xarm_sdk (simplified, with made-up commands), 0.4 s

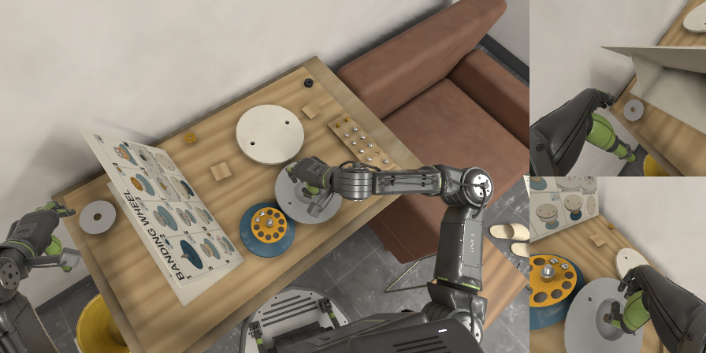R 468 -29 104, 1 1 -100, 91 42 1, 11, tips 18 29 106, 18 66 108, 6 43 74, -10 40 66, -21 39 60. L 450 521 220, 0 -1 -100, -100 9 0, 96, tips 15 12 123, 21 -106 124, 4 -106 125, -13 -107 122, -28 -104 102. Base. Camera 201 222 904, 37 -19 -91, -30 -95 8
right.set_servo_cartesian([468.0, -28.8, 103.6, 179.3, -0.1, 114.8])
right.set_gripper_position(96)
right.move_thumb(18.0, 28.6, 106.4)
right.move_index(17.6, 65.8, 108.1)
right.move_middle(6.4, 43.2, 73.6)
right.move_ring(-10.1, 40.4, 65.6)
right.move_little(-21.5, 39.0, 59.7)
left.set_servo_cartesian([450.2, 520.8, 220.0, -179.9, -0.6, -94.9])
left.set_gripper_position(850)
left.move_thumb(15.0, 12.0, 123.1)
left.move_index(21.1, -105.6, 124.2)
left.move_middle(4.0, -106.2, 125.3)
left.move_ring(-12.5, -106.9, 121.5)
left.move_little(-28.1, -104.4, 102.2)
base.move(0.0, 0.0, 0.0)

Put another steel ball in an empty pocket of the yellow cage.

right.set_servo_cartesian([508.2, -144.2, 80.3, 179.5, 0.5, 128.0])
right.set_gripper_position(92)
right.move_thumb(17.9, 28.7, 106.3)
right.move_index(16.8, 65.6, 108.1)
right.move_middle(6.4, 43.2, 74.6)
right.move_ring(-9.5, 40.4, 65.1)
right.move_little(-21.0, 39.1, 59.1)
left.set_servo_cartesian([449.7, 521.9, 219.6, -179.9, -0.5, -94.9])
